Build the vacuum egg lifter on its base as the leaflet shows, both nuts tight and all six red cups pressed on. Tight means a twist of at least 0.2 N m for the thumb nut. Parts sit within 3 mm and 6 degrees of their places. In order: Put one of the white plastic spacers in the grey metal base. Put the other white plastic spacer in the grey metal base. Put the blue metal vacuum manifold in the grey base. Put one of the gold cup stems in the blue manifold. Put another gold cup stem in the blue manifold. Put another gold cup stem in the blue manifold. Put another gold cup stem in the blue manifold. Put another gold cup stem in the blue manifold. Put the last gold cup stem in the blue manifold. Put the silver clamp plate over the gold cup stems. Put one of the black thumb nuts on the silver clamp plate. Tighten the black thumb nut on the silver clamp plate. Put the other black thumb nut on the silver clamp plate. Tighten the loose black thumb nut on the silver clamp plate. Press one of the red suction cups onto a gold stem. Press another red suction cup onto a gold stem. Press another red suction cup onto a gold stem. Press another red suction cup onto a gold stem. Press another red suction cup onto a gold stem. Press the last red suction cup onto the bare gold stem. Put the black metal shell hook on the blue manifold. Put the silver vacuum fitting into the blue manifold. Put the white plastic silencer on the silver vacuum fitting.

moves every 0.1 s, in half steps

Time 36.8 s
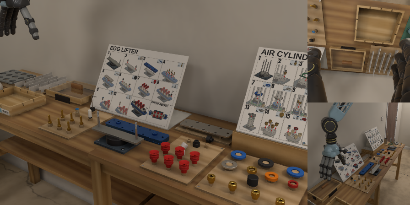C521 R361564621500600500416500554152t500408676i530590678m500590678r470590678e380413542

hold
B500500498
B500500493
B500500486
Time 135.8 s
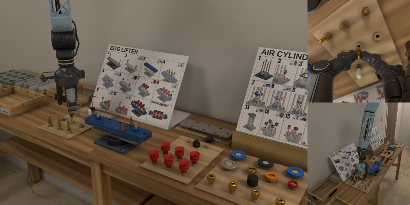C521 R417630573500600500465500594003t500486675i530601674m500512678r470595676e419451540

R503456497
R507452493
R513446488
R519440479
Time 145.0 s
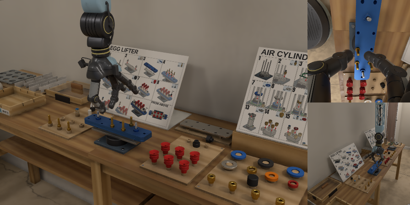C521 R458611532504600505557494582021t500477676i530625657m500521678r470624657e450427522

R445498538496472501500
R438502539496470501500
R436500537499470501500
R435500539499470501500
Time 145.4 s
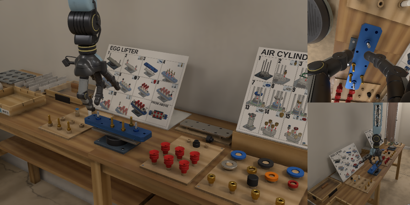C521 R444611540503600503538496592021t500477676i530625657m500521678r470624657e438427527

R436500540499470501500
R435502539497470500500
R436500537497470500500
R438498536497472503500
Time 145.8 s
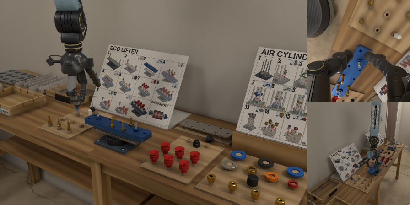C521 R431611548502600502516498599021t500477676i530625657m500521678r470624657e425427532

R441498536497472503500
R442502535499470501500
R438504536499470501500
R437512535499480501500
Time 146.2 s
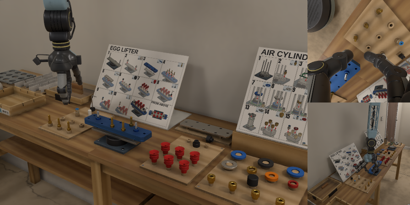C521 R417612556500600500495500600021t500477676i530625657m500521678r470624657e417428535

R442518538500490500500
R445526535
R445530535
R445530532
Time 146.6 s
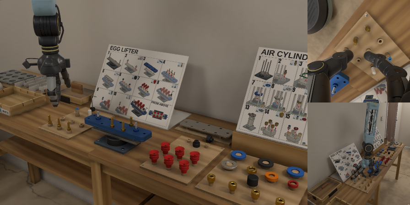C521 R405618564500600500493500600021t500477676i530625657m500521678r470624657e406434538

R447532528
R457538524
R470546517
R483548511
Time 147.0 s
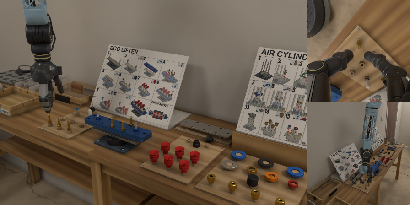C521 R397626568501600500493500600021t500477676i530625657m500521678r470624657e398443541

R493548504
R497540500
R499532499
R500524497
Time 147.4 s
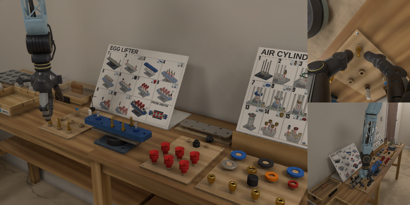C521 R396635568500600500493500600021t500477676i530625657m500521678r470624657e397452543

R500514500
R500506500
hold
R501500499
hold
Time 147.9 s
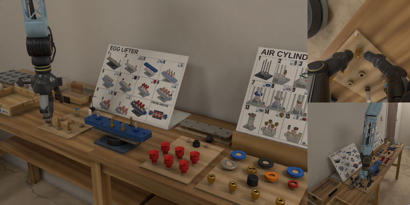C521 R397636568500600500493500600021t500477676i530625657m500521678r470624657e397454543

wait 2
Rt500503500m500497500
Rt500502499i500499500m500497499
Rt500505499i500497503m500493498r500496504
Rt500502500i500501499m500498500r500501500
Ri500501500m500499500r500500499
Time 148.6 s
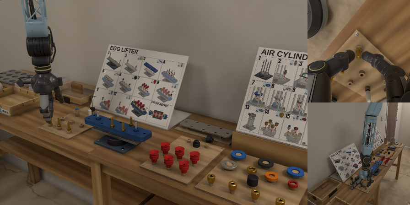C521 R397636568500600500493500600013t500480675i530624658m500516677r470624658e397454543

Rt500503499i500498502m500495499r500498501
Rt500501501i500501499m500499501r500502498
Rt500503501m500498501
Rt500503501m500498501
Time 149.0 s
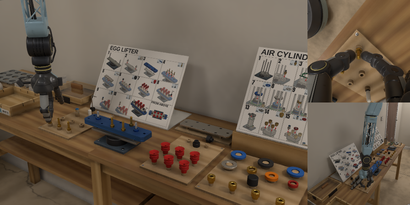C521 R397636568500600500493500600008t500483676i530623659m500514678r470622660e397454543

Rt500505500m500496500r500504496
Rt500505500m500495500
Rt500501500m500499500
Rt500503498i500500499m500495497r500503498
Rt500506497i500497503m500490495r500499500
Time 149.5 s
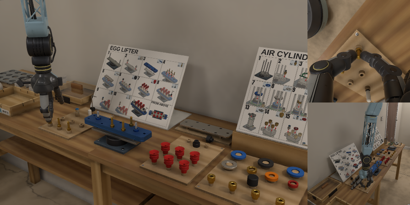C521 R397636568500600500493500600005t500484676i530622659m500513678r470621661e397454543

Rt500507497i500493506m500488495r500494504
Ri500492506m500489496r500492506
Rt500507497i500492506r500492506
Ri500494504r500492505
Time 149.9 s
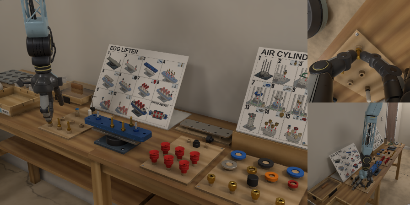C521 R397636568500600500493500600003t500485676i530613667m500512678r470613666e397454543

Ri500493504r500492505
Ri500494504r500492505
Ri500493504r500492505
R501496499i500494504r500492505
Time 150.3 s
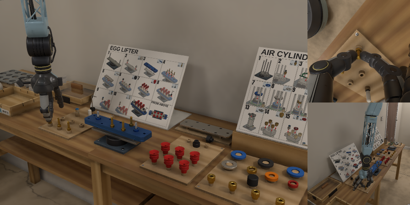C521 R397636568500600500493500600003t500485675i530605672m500512678r470603672e397454543

R501492499i500496502r500493504
R500486500
R500478500
R501470501i500498501
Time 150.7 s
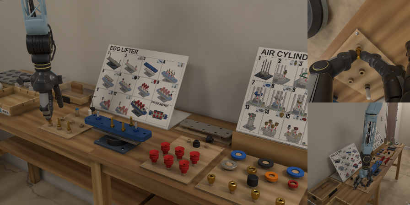C521 R397633568500600500493500600003t500485675i530601674m500512678r470597676e397451543

R501464501
R506458497
R513452496
R522448491
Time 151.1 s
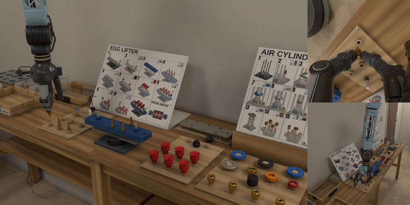C521 R398624568501600500493500600003t500485675i530599675m500512678r470597676e398443541

R529442487
R532440484i500498500
R533442486
R539450486i500498501
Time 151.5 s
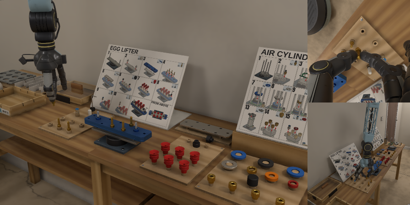C521 R404612565500600501493499600003t500485675i530597675m500512678r470597676e404430537

R544460483i500497501
R552474479
R556490475
R562498472500500500500
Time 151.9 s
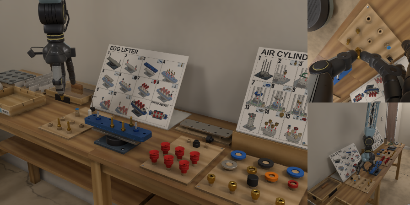C521 R415606561500600500493500600003t500485675i530594676m500512678r470597676e413424534

R566500471
R565498470501498501500
R563500471
R565500473503500500500
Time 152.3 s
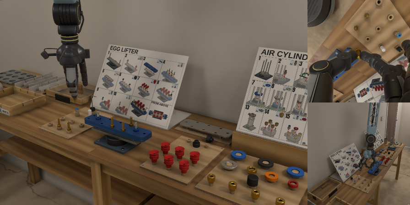C521 R429606555500600501492499600003t500485675i530594676m500512678r470597676e426424531

R563500474
R562500472
R565500473501500499500
R565502473
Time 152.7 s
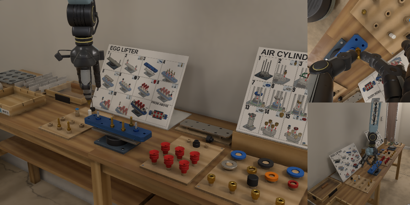C521 R442606549500600503492497600003t500485675i530594676m500512678r470597676e437423526

R565500473503500500500
R563500471
R565500473
R563500474500498500500
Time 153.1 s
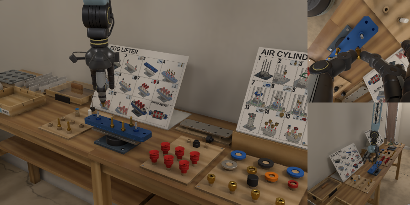C521 R456606543500600504492496600003t500485675i530594676m500512678r470597676e450424520

R562500475503498500500
R555504476
R543516482
R527526488
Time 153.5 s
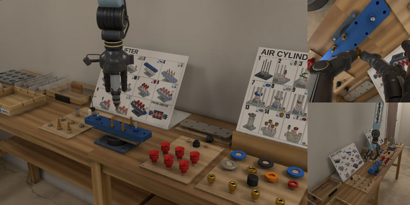C521 R467608538500600505491495599003t500485675i530594676m500512678r470597676e460425514

R512534495
R503534497
R501528499
R500522500
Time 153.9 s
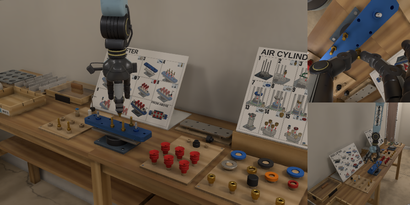C521 R469615538500600505491495599003t500485675i530594676m500512678r470597676e463432515

R500514500
R500508500
hold
hold
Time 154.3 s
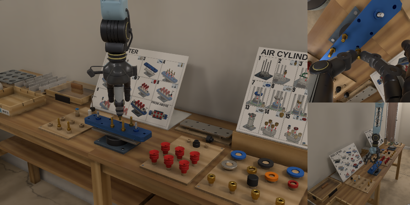C521 R469617538500600505491495599003t500485675i530594676m500512678r470597676e463434516

hold
R500500500
R503504500503500500500
R503506500
R501506499503500500500
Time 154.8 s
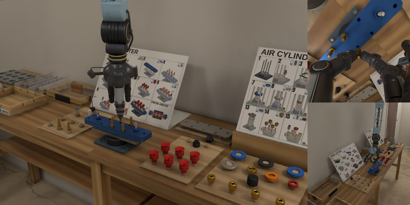C521 R470618538500600507491493599003t500485675i530594676m500512678r470597676e463435516

R500504500
R499504499
hold
R500504500
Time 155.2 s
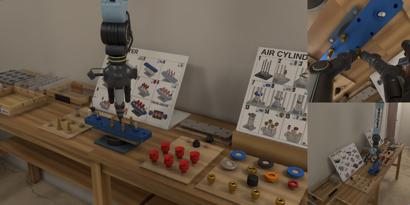C521 R469619538500600507491493599003t500485675i530594676m500512678r470597676e463435516

R500504500
Rt500506498m500488495
R500502500
R499504499
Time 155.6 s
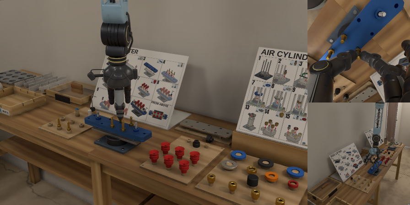C521 R469620538500600507491493599003t500485676i530594676m500511678r470597676e464436516

R499504499
R500504500
R500504500
R500506500
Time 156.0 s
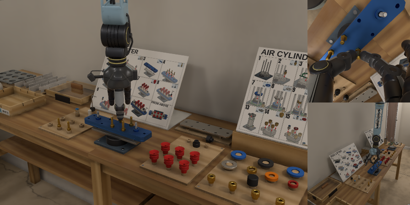C521 R469620538500600507491493599003t500485676i530594676m500511678r470597676e464437516

R500506500
R499506499
R497506500
R499504501
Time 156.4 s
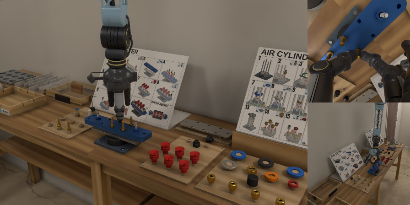C521 R469622538500600507491493599003t500485676i530594676m500511678r470597676e463438517

R501502501
R503502500
R501502499
R500502500
